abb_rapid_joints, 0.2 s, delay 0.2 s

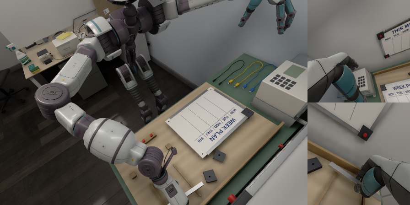R joints 122 49 -120 81 68 -40 55, 892 -374 78, 0 0 -100, 99 -10 0, 9, tips 22 42 153, 29 71 154, 6 71 155. L joints 126 49 -66 104 70 -105 62, 721 244 520, 0 0 -100, -97 -26 0, 119, tips 22 14 152, 30 -130 154, 6 -130 154. Torso joints 471. Base. Camera 1022 -424 891, -59 27 -76, 59 79 -18
T_ROB_R: MoveAbsJ [122.1,49.0,-119.9,81.4,67.5,-40.5,54.5], vmax, fine, tool0;
T_ROB_R: g_MoveTo 8.5;
T_ROB_R: Set_thumb [21.7,42.3,153.0];
T_ROB_R: Set_index [29.3,71.5,154.2];
T_ROB_R: Set_middle [6.1,71.0,154.9];
T_ROB_L: MoveAbsJ [125.6,49.3,-66.0,104.4,70.1,-105.2,61.8], vmax, fine, tool0;
T_ROB_L: g_MoveTo 119.0;
T_ROB_L: Set_thumb [21.5,13.6,151.9];
T_ROB_L: Set_index [29.9,-129.6,153.6];
T_ROB_L: Set_middle [5.8,-130.1,154.5];
Set_torso [471.1];
Set_base [0.0,0.0,0.0];

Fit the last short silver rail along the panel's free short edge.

T_ROB_R: MoveAbsJ [126.7,54.0,-120.4,90.3,76.2,-37.1,35.4], vmax, fine, tool0;
T_ROB_R: g_MoveTo 0.0;
T_ROB_R: Set_thumb [22.6,55.4,149.2];
T_ROB_R: Set_index [29.5,63.7,151.5];
T_ROB_R: Set_middle [6.4,66.5,152.9];
T_ROB_L: MoveAbsJ [125.7,49.2,-66.0,104.4,70.1,-105.2,61.7], vmax, fine, tool0;
Set_base [-0.1,0.1,0.0];
